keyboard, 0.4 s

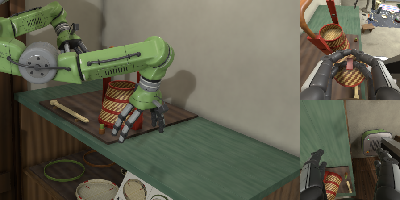R 3 475 1093, -13 98 16, -78 0 -62, 126, tips 18 -74 147, 18 74 147, -18 74 147, -18 -74 147. L -236 391 1488, 52 68 -52, -71 1 -70, 0, tips 19 8 144, 18 -4 143, -18 -14 147, -18 14 146. Base. Camera 1405, 3 33 95, 100 -8 0

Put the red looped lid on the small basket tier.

L> d49 r7 s53 q23
